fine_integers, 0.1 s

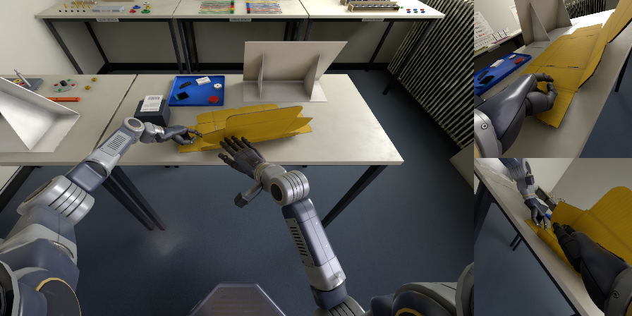R 484 -2 926, 34 21 -91, 77 49 40, 29, tips 55 104 75, 27 144 97, 4 151 105, -18 144 99, -40 124 84. L 656 195 842, -4 -39 -92, -83 53 -18, 0, tips 32 -78 95, 29 -112 121, 6 -40 64, -10 -37 58, -22 -37 55. Base. Head 0 52. Camera 108 1 1463, 62 0 -78, 0 -100 0
48426,-190,92611,13903,25339,5336,2853,5500,10367,7456,2681,14357,9670,365,15082,10543,-1772,14429,9864,-4015,12416,8393,65610,19521,84218,13335,-25509,4822,0,3239,-7823,9466,2916,-11228,12053,564,-3984,6403,-984,-3734,5840,-2209,-3750,5463,0,0,0,16,9010

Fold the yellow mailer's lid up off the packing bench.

50309,687,93765,14424,25202,4966,2677,5500,10364,7457,2693,14387,9618,437,15065,10457,-1872,14514,9709,-4014,12441,8388,65352,19642,83504,13331,-25470,4511,0,3232,-7828,9470,2635,-9939,12454,562,-3985,6394,-990,-3739,5832,-2219,-3746,5507,-22,19,2,41,8984
